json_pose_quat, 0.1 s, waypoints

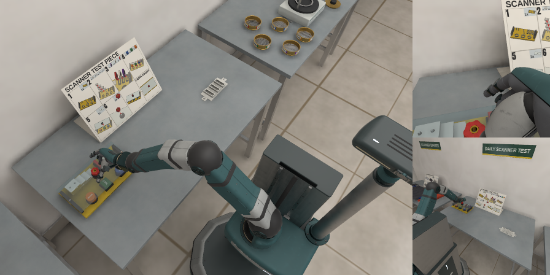R 252 -656 123, 60 -34 -72, -49 -87 1, 72, tips 15 -12 123, 16 106 124, 6 43 74. Base. Camera 479 13 1301, -45 -29 -85, -61 79 5
{"arm": {"position": [0.252, -0.656, 0.123], "rotation": [0.098, 0.897, -0.233, 0.362], "gripper": 0.072, "thumb": [0.015, -0.012, 0.123], "index": [0.016, 0.106, 0.124], "middle": [0.006, 0.043, 0.074]}, "base": [0.000, 0.000, 0.000]}

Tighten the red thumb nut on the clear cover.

{"arm": {"position": [0.250, -0.654, 0.129], "rotation": [0.096, 0.898, -0.230, 0.362]}}
